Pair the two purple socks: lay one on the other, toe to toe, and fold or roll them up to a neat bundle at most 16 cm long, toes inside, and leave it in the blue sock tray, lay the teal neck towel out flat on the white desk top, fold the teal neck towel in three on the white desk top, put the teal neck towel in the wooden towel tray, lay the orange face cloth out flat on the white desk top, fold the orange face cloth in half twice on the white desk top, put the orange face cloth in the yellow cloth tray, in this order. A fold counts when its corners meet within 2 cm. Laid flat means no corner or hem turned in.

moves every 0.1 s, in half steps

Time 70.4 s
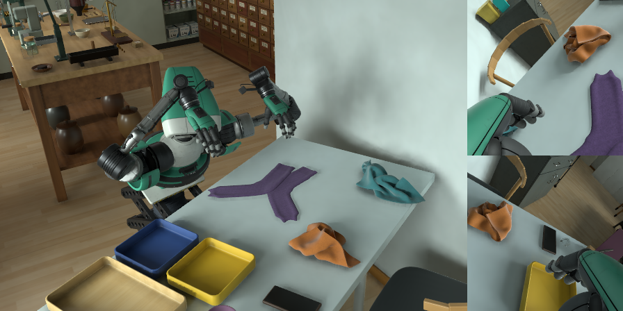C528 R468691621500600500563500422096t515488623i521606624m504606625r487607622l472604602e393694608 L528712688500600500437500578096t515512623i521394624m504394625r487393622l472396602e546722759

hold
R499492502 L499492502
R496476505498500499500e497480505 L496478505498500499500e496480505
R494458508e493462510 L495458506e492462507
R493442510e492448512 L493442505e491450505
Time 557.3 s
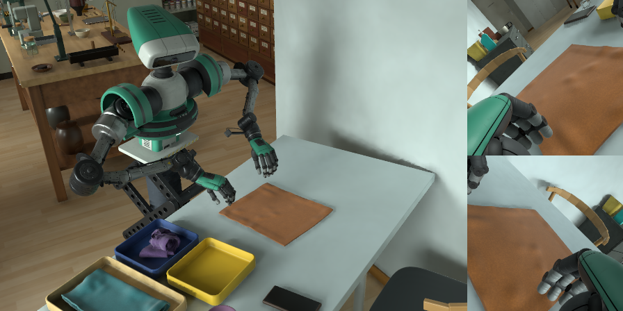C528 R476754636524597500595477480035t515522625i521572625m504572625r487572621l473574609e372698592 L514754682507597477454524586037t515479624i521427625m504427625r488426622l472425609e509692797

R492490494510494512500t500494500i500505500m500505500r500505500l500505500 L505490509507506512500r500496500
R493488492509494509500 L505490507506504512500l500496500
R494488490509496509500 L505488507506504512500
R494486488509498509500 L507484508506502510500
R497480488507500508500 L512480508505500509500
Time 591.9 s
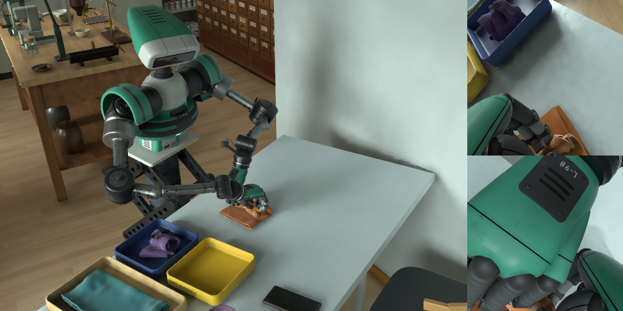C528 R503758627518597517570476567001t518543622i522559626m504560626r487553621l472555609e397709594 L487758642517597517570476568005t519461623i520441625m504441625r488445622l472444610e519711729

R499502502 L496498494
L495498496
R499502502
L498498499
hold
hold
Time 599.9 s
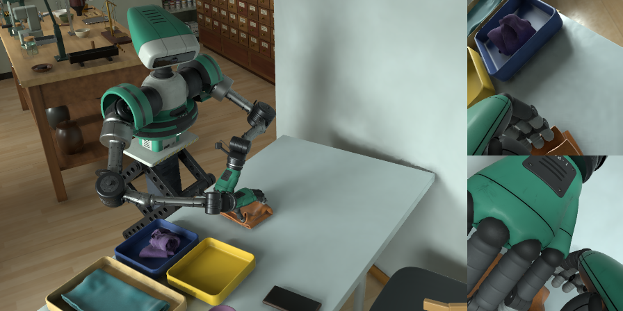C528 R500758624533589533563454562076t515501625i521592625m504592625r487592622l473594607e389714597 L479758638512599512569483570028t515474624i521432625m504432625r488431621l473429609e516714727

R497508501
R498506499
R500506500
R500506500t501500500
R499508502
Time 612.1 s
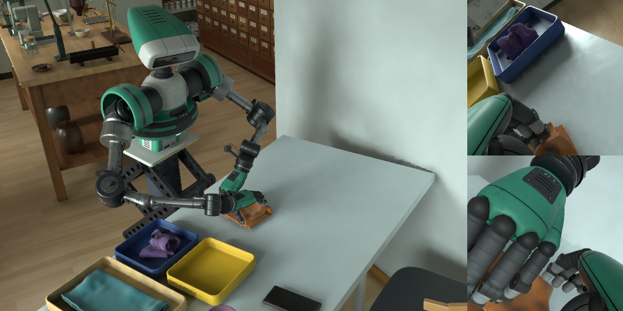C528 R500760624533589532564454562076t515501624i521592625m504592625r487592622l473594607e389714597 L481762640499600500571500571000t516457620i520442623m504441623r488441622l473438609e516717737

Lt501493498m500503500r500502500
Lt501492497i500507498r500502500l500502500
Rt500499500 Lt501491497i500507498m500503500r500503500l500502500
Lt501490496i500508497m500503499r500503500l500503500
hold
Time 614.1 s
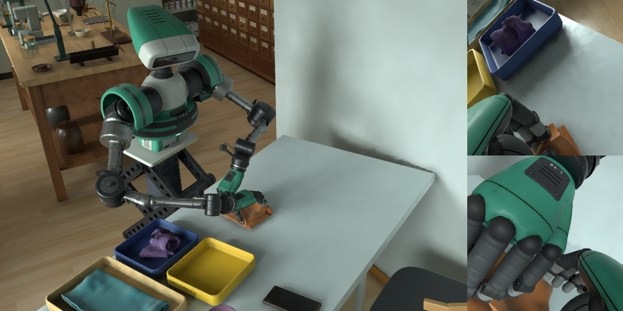C528 R500760624533589532564454562076t515501624i521592625m504592625r487592622l473594607e389714597 L481760639508599507570489571000t516456622i520443625m504445624r488448622l473446609e517715732

L496498494505500494500m500505499r500501500l500501500
Rt500500501 L495498493505500494500
L495498493505500494500
L495498493507500495500t501486494i500512496l500501500
L494498490504500495500
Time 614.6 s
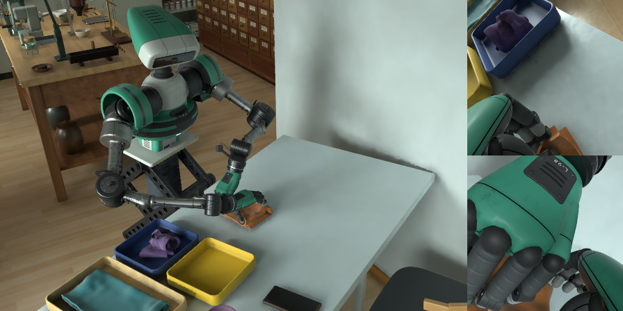C528 R499759624533589532564454562075t515502625i521592625m504592625r487592622l473594607e389714597 L480760638512598512569482570000t517456622i521443625m503446625r488449622l473447609e516714727

Rt500500499 L494498490504500495500r500501500
L491500491m501505498
L493500492502500496500
L496500494i499512496
Rt500499500 Ll500501500
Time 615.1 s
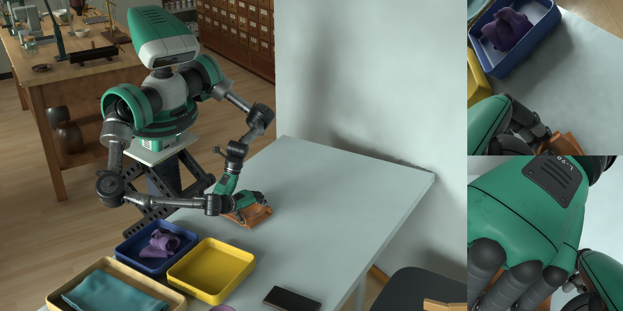C528 R499760624533589532564454562075t515502624i521592625m504592625r487592622l473594607e389714597 L478760636515598514569479570000t517457622i521444625m504446625r488450622l473447609e515714723

hold
Lt501485494
hold
L498500499502500501500
L496500498t501484493i500512495r500501500
L495500497501500503500
L495502496498500504500
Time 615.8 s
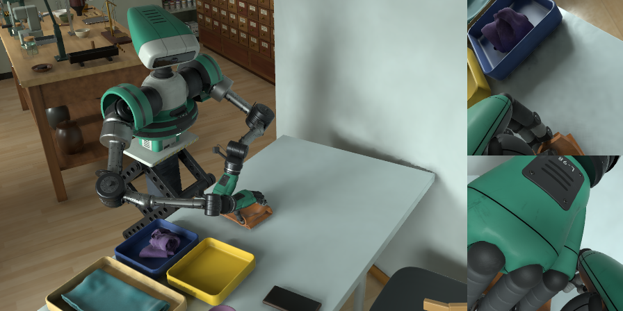C528 R500760624533589532564454562076t515501624i521592625m504592625r487592622l473594607e389714597 L478760635514598515569480569000t517457623i521444626m504446625r488451622l473448609e515714722

L495502496495500506500t500486495i499511496m500504498r500499500
L494500495491500509500t499496498i499505498m500500499r500495500l499495500
L495498497487500514500t498507501i499498499m500495500r500490500l500491500
L495500497483500516500t498514502i500492500m500490500r500485501l500489500
L497500496481500517500t498511502i500496500m500494501r500492500l500493500
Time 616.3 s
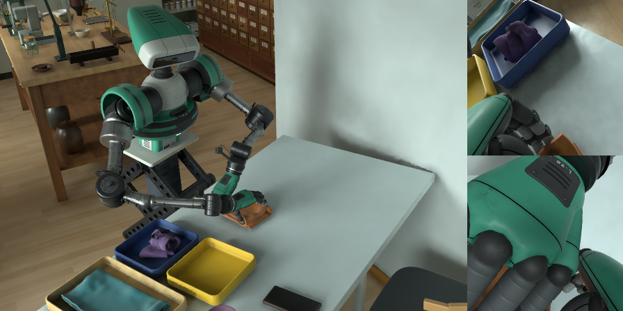C528 R500760624533589532564454562076t515501624i521592625m504592625r487592622l473594607e389714597 L476760634505600506570492571005t516462623i521442625m504442625r488442622l472441609e514716726

L497502496482500518500t499512501i500492500m500492500r500492500l500492500
L496500498483500516500i500494500m500494500r500495499l500492500
L500504500487500514500i500495500r500495500
L499504502488500510500
Rt499500500 L502506501491500509500
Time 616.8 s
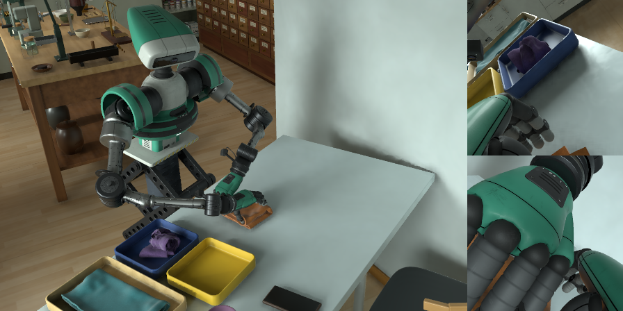C528 R500760624533589532564454562076t515501624i521592625m504592625r487592622l473594607e389714597 L475761633492599492570511570026t515473624i521433625m504433625r488432622l472430609e513720733

L500504500495500506500
hold
L500498500
L500492500
L500482500t500503500i500498500m500498500r500498500l500498500
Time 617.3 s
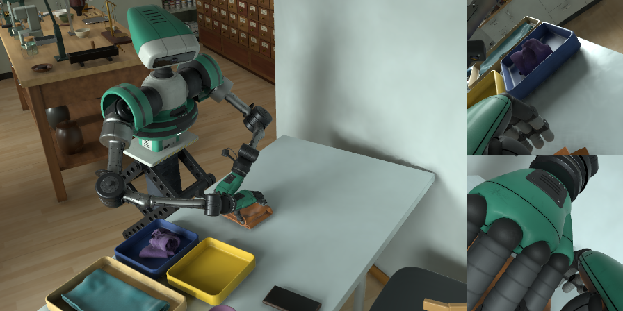C528 R499760624533589532564454562076t515501624i521592625m504592625r487592622l473594607e389714597 L475761633490599491570514570026t515474624i521433625m504432625r488432622l472430609e513721734

L500476500504500497500t500502500
L500468500508500493500t500504500i500496500m500496500r500496500l500496500
Rt500499500 L502460501512500488500
L506452505514500485500t500504500i500496500m500496500r500496500l500496500
L511450510515500483500
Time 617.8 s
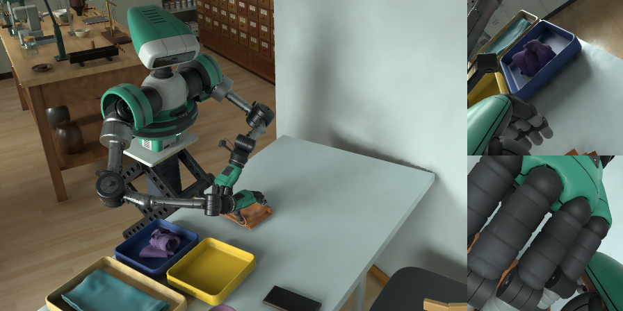C528 R499760624533589532564454562076t515501624i521592625m504592625r487592622l473594607e389714597 L476753634497600498570504571034t515478624i521429625m504428625r488428622l472426609e516716730

L513448515518500482500t500504500i500496500m500497500r500496500l500496500
L515450516519500483500
L512462512516500485500
L505480507m500499500
Rt501500500
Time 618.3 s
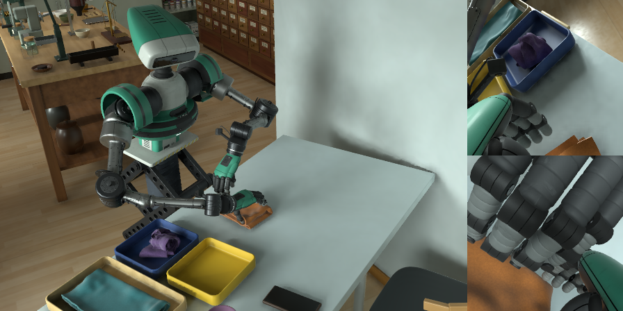C528 R499760624533589532564454562076t515501624i521592625m504592625r487592622l473594607e389714597 L479743637509599510570486570042t514481624i521425625m504425625r487424622l472422609e519709725

hold
hold
R499496502
R497494501
R496492498
R495492497497498501500
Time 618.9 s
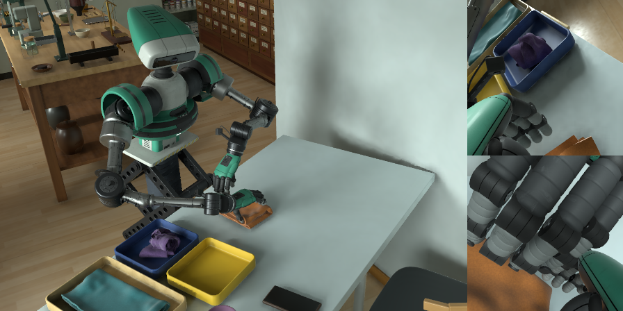C528 R499758624533589532564454562076t515501624i521592625m504592625r487592622l473594607e388714597 L479743637509599510570486570042t514482624i521425625m504425625r487424622l472422609e519709725

R494492495
R492494494r500498500l500498501
R489496490499500502500t500505500i500497500m500499500r500494500l500494502
R487496489498500504500t499502500m500498500r500498500l500498501
R486494487496500503500t500504500r500496500l500496501
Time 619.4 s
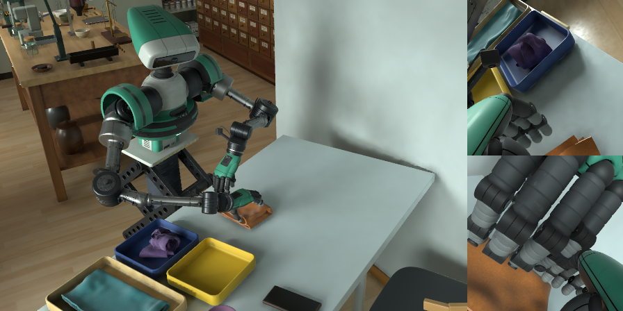C528 R497757622531590530564457563071t515504624i521590625m504591625r487589622l473590609e387712596 L479743637509599510570486570042t514482624i521425625m504425625r487424622l472422609e519709725

R485492484496500503500t500511500i500494500m500496500r500496500l500497500
R483488481496500505500t500501500i500499500m501500500r500499500l500499500
R481482480495500506500t500507500i500495500m500497500r500499500l499500500
R478474476491500509500t500498500i500499500
R477466473490500511500t500503500i500498500m500499500r500496500l500496500
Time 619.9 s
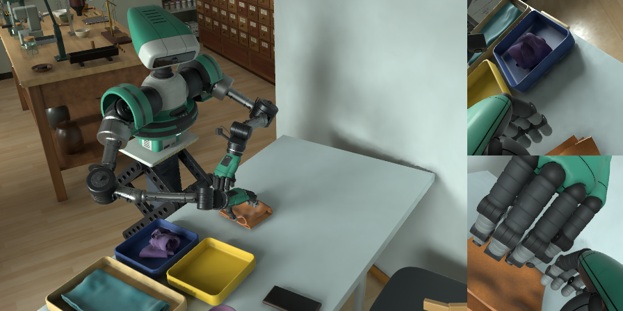C528 R492753616526593525566463565061t515510625i521585625m504588625r487586622l472588609e383708594 L479743637509599510570486570042t514482624i521425625m504425625r487424622l472422609e519709725

R477460469488500512500t500512499i500493500m500496500
R478458472488500512500t500501500i500497500m500495500
R485472480491500509500t500506500i500496500m500497500
R493488492497500505500t500495500i500502500m500497500
hold
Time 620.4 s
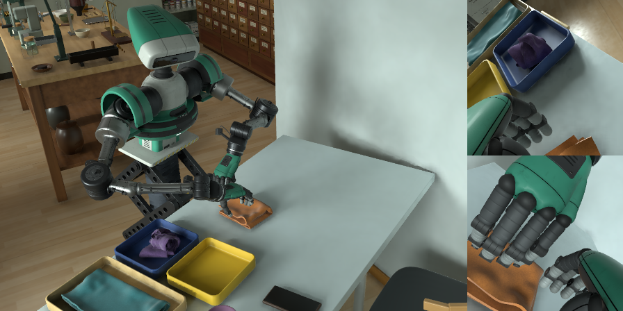C528 R488747611519596519569473567052t515515624i521581625m504583625r487583622l473585609e381702591 L479743637509599510570486570042t514482624i521425625m504425625r487424622l472422609e519709725

Rm500499500
hold
R501498503 L511496514e510492516
L528490538496500503500
R500500504i500499500m500499500r500499500l500499500 L545484559496500505500t501501500m500499500
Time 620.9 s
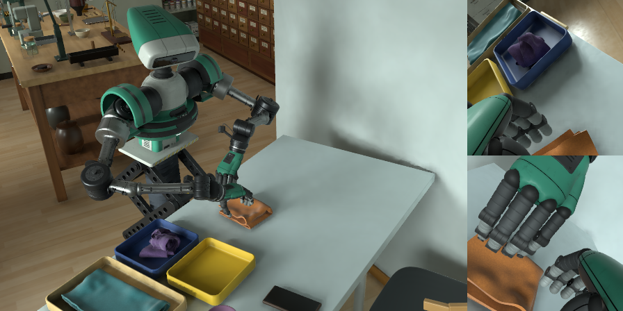C528 R488747611519596519569473567055t515512624i521582625m504582625r487583622l473585609e381702591 L482742640509599510570487570042t514482624i521425625m504425625r487424622l472422609e521708728

R499500506 L551482569496500505500
R498500508497500501500t500503500 L552484567496500505500
R497500505t500501500i500499500m500499500 L554488564496500505500
R497500505t500503500i500499500r500499500l500499500 L556490563496500505500i500499500r500499500l500499500
R498500508t499500500m500499500 L557492566496500503500
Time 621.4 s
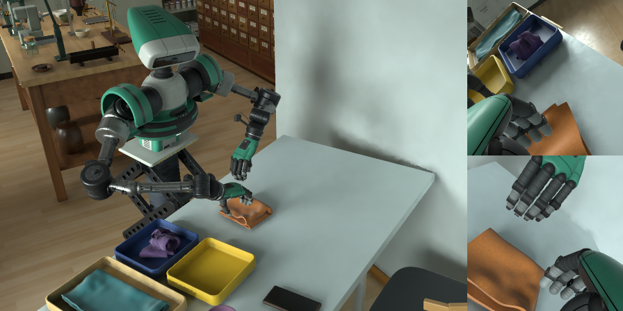C528 R487747613519596518569474567052t515514624i521581625m504581625r487582622l473583609e381702591 L496738658505600504570494571043t515482624i521424625m504424625r487424622l472422609e524706749

R499502511t500502500i500499500r500498500 L557494566496500505500
R498502513499500502500t500506500i500497500m500498500 L557498566496500505500
R497504516t500501500i500499500m500499500r500498500l500498500 L560500565497500505500
R497506521t500506500i500496500m500498500 L563502566497500505500
R495510524500498500500t500498500i500499500m500498500r500498500 L566502565495500506500
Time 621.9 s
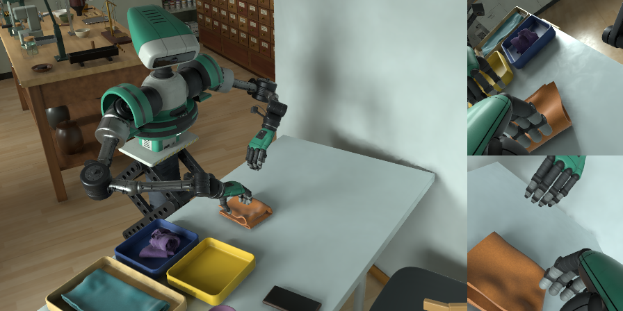C528 R487748616518597518569474568047t515517624i521579625m504580625r487580622l473581609e381702592 L509738672501600501570499571044t515482624i521424625m504424625r487423622l472421609e522702769

R497512525r500499500 L567504564495500506500e488468561
R497512525499498502500t500498500i500499500r500499500l499499500e501498498 L564504560496500505500
R498512523i500499500m500499500r500499500 L561500558496500505500
R498510519l500499500 L558500555496500505500
R496512518l500499500 L553500552497500505500
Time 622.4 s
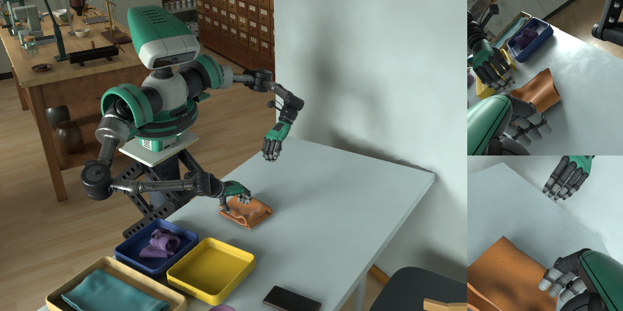C528 R486751622517597518569475568046t515516624i521577625m504577625r487578622l472580609e381702592 L526738689496600495570506571044t515482624i521424625m504424625r487423622l472421609e519695783

R497512514497500501500t500501500m500499500r500499500 L550502549497500505500
R498514513 L548504548496500505500
R498514513t500502500i500498500r500499500l500499500 L546506547496500505500
R498516513t500501500i500499500 L545510544
R499516511m500499500r500499500 L544510542498500504500
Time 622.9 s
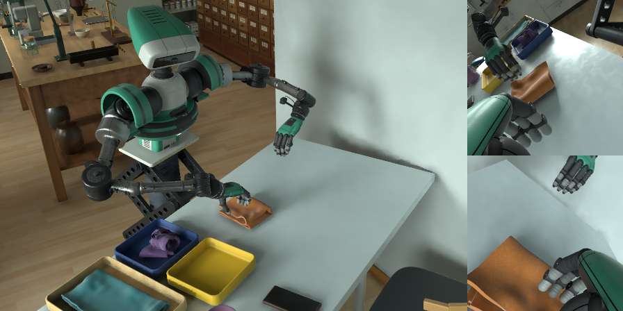C528 R486755625517597516569477569043t515518624i521576625m504577625r487577622l473579609e381703592 L538740700492599492570511571044t515482624i521424625m504424625r487423622l472421609e516691788

R499516511499498502500 L543512539496500505500
R499512506 L533508532
hold
R500502500 L503500504
hold
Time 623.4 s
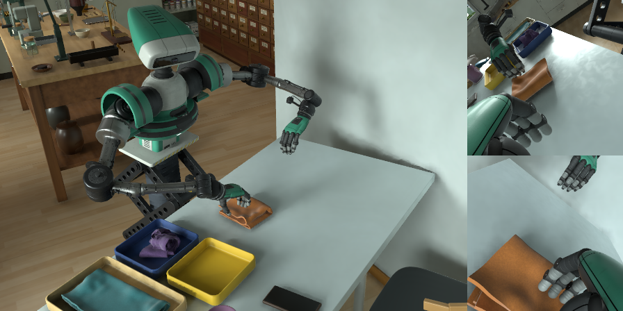C528 R486757626516597516568477569043t515518624i521576625m504576625r487576622l473579609e381705592 L543741705490599490570514570044t515482624i521424625m504424625r487423622l472421609e516691789

hold
R500512500496502503500 L500500500
R500522500493502505500i500499500l500499500
R498530499491500509500
R499526497491500509500
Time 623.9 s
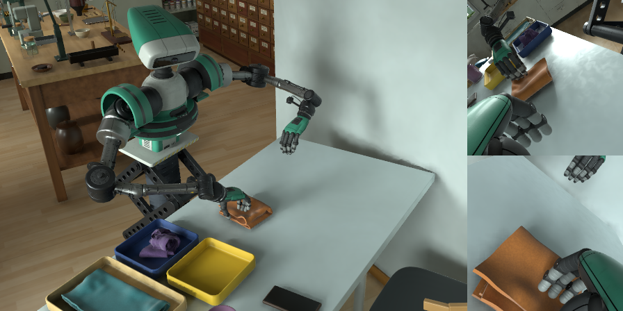C528 R485762626512599512569483570043t515518624i521575625m504576625r487576622l473578609e383705593 L543741705491599490570514570044t515482624i521424625m504424625r487423622l472421609e516691789

R501518498
hold
R500500500498500499500
hold
hold
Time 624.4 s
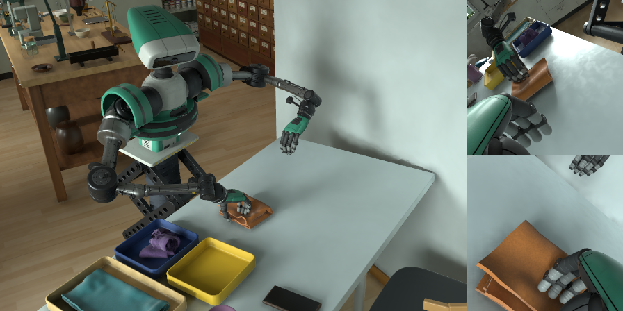C528 R485763626510599510570486570043t515518624i521575625m504576625r487576622l473578609e384706593 L543741705491599490570514570044t515482624i521424625m504424625r487423622l472421609e516691789

hold
R502500501t500502500i500499500m500499500r500496500l500496500
R504500502502500501500t500507499i500496499m500498499r500493500l500494500
R504500502t500504500i500497500m500496500r500497500l500497500
R504500502t500507499i500496500m500498500r500496500l500496500
R504500502t501516496i500491498m500495499r500497500l500497500
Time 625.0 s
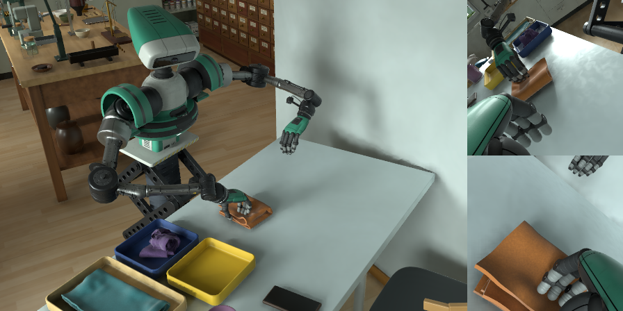C528 R486763626510599510570486570033t515524624i521571625m504573625r487571622l473572609e385706593 L543741705491599490570514570044t515482624i521424625m504424625r487423622l472421609e516691789

R504500502t502526492i499485496m500492498r500495500l500496500
R503500504t502524492i499486496m500492498r500496500l500496500
R503500504i500490498m500493499r500496500l500496500
R505500504501500498500t501509498i500492499m500494499r500496500l500495500
R505500504t501509497i500491498m500495499r500495500l500495500
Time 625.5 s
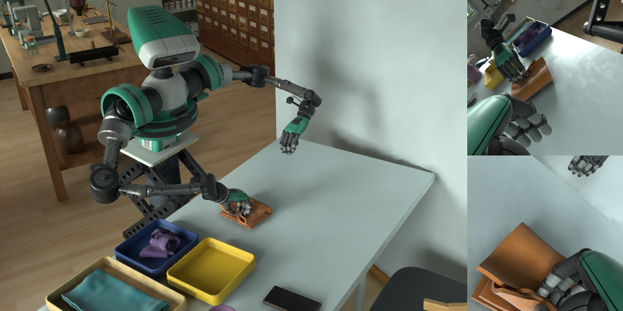C528 R487763627511599511570485570003t517543619i521560623m504562623r487564622l473566609e385707593 L543741705491599490570514570044t515482624i521424625m504424625r487423622l472421609e516691789

R505500504503500499500t501511496i499490497m500495499r500495500l500495500
R505498504t501510497m500496500r500495500l500496500
Rt500507498i500492498m500498501l500497500
R501500503t500504499r500497500l500497500
R499500502t500501500i500493499r500497500l500497500
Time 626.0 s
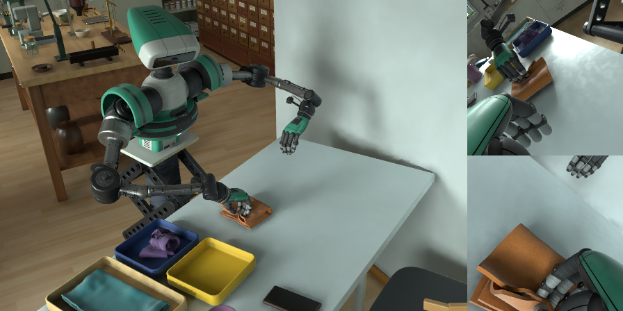C528 R488763628511599512570484570001t517543620i521560624m504559624r487558622l473560609e386707593 L543741705491599490570514570044t515482624i521424625m504424625r487423622l472421609e516691789

Rt499498501i500495499
Rt499496502i500497500m500501501
Rt500502500i500494499m500499501r500499500l500499500
R501500503t501511496i500491497m500497499
R502498505498498499500t502519492i499487495m500494498r500498500l500498500
R504498506t502519492i499486495m500494498
R503496504
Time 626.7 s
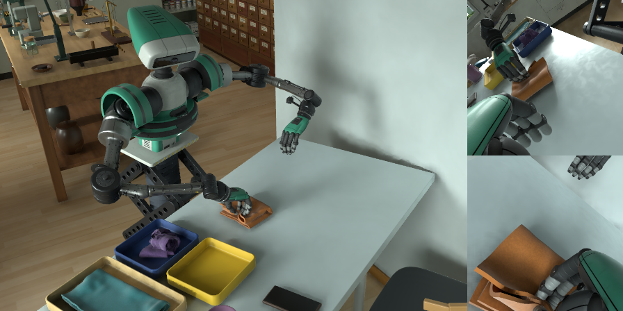C528 R488763629511599511569484570000t516542622i521558625m504556624r487555622l473557609e386707593 L543741705491599490570514570044t515482624i521424625m504424625r487423622l472421609e516691789

R504494502t502519491r500498500l500499500
R502492501t502520491i499485494m501495498l500498500
R501492503r500498500
hold
R500496500t502520491i500484494m500494498l500499500
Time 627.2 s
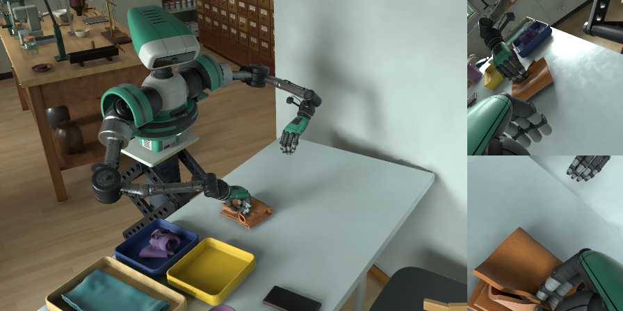C528 R489762629511599511569484571000t516543622i520558625m504556624r487553622l473555609e387707593 L543741705491599490570514570044t515482624i521424625m504424625r487423622l472421609e516691789

hold
Rr500499500
Rt502521490m500494497l500499500
Rr500498500
Rl500499500
Ri497483494
R505488504
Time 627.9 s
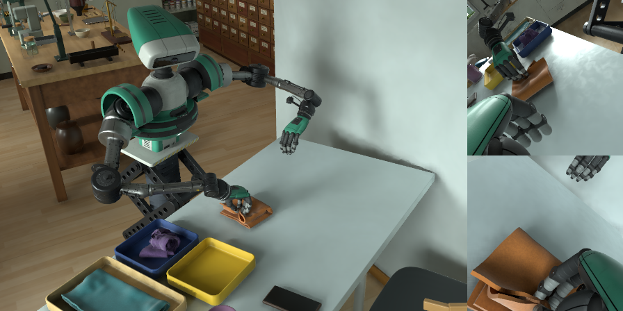C528 R489761629511599511569485570000t516543622i521558626m503555624r487550622l473553609e387707593 L543741705491599490570514570044t515482624i521424625m504424625r487423622l472421609e516691789

R509476509501502498500
R514468513t502521490i499483493m501494498l500499500
R515468516
R516466517499500502500
R518468518t502522490
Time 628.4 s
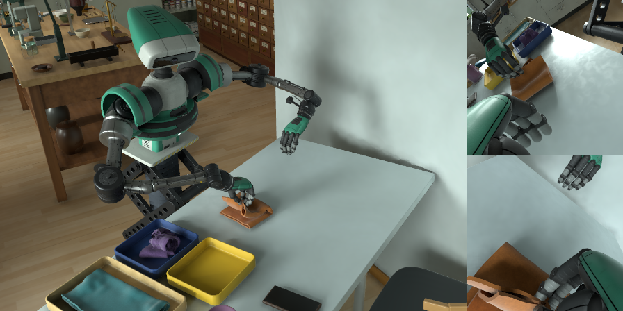C528 R492754632511599511570484570000t516543622i521557626m504554624r487550622l473552609e390706593 L543741705491599490570514570044t515482624i521424625m504424625r487423622l472421609e516691789

R520470519498500504500i499483493
R520472519496500503500m501494497e530490497
R520474519496500505500i499482493m501493497r500499500
R519478520496500505500l500499500
R519484520496500505500
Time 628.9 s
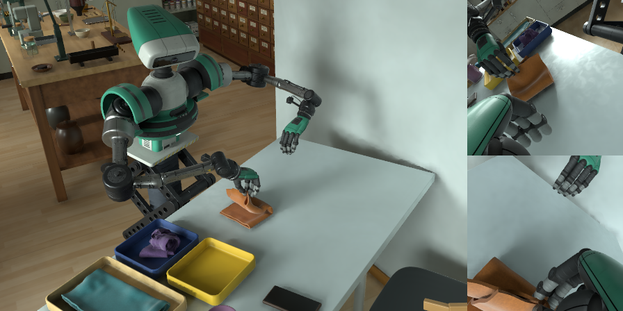C528 R497748637508599508570489570000t517543623i524556626m504555625r487550622l473552609e397705592 L543741705491599490570514570044t515482624i521424625m504424625r487423622l472421609e516691789

R519486520496500505500t502523489
R521486521496500505500
R521486521496500505500
R521488521494500504500
R520490523493500505500
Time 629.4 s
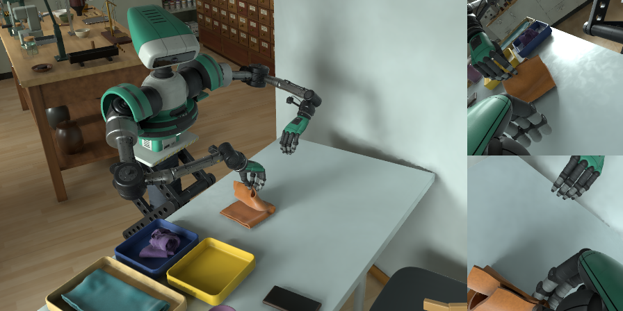C528 R502745642504600503571495571000t517543623i524556626m504555625r487549622l473551609e406705593 L543741705491599490570514570044t515482624i521424625m504424625r487423622l472421609e516691788

R522492524493500505500
R523494522495500506500
R515496514
hold
hold
